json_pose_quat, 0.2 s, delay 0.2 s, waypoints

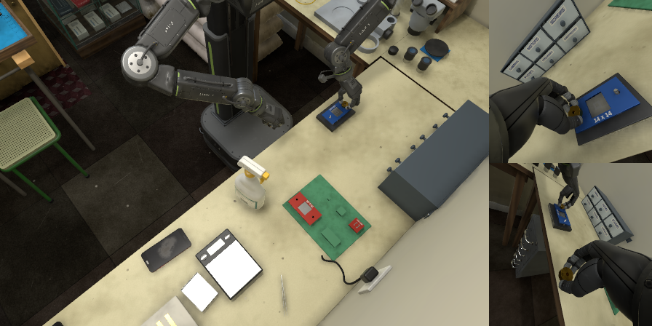R 378 -232 909, 0 0 -100, 71 71 0, 18, tips 13 23 104, 20 54 105, 5 53 105, -9 36 47, -18 35 43. L 481 49 868, 0 1 -100, -99 -14 0, 16, tips 15 -24 104, 21 -53 105, 3 -52 105, -8 -35 48, -18 -35 43. Base. Camera 783 -713 1903, -32 29 -90, 67 75 0
{"right": {"position": [0.378, -0.232, 0.909], "rotation": [0.001, -0.383, -0.924, 0.000], "gripper": 0.018, "thumb": [0.013, 0.023, 0.104], "index": [0.020, 0.054, 0.105], "middle": [0.005, 0.053, 0.105], "ring": [-0.009, 0.036, 0.047], "little": [-0.018, 0.035, 0.043]}, "left": {"position": [0.481, 0.049, 0.868], "rotation": [0.002, -0.755, 0.656, 0.003], "gripper": 0.016, "thumb": [0.015, -0.024, 0.104], "index": [0.021, -0.053, 0.105], "middle": [0.003, -0.052, 0.105], "ring": [-0.008, -0.035, 0.048], "little": [-0.018, -0.035, 0.043]}, "base": [0.000, 0.000, 0.000]}

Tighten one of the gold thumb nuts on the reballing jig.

{"right": {"position": [0.379, -0.232, 0.909], "gripper": 0.004, "thumb": [0.014, 0.035, 0.101], "index": [0.018, 0.047, 0.103], "middle": [0.005, 0.050, 0.104], "ring": [-0.008, 0.035, 0.047], "little": [-0.018, 0.034, 0.044]}, "left": {"position": [0.482, 0.047, 0.867], "rotation": [0.002, -0.704, 0.710, 0.003], "gripper": 0.000, "thumb": [0.014, -0.051, 0.093], "index": [0.018, -0.039, 0.100], "middle": [0.004, -0.040, 0.099], "little": [-0.018, -0.034, 0.043]}}
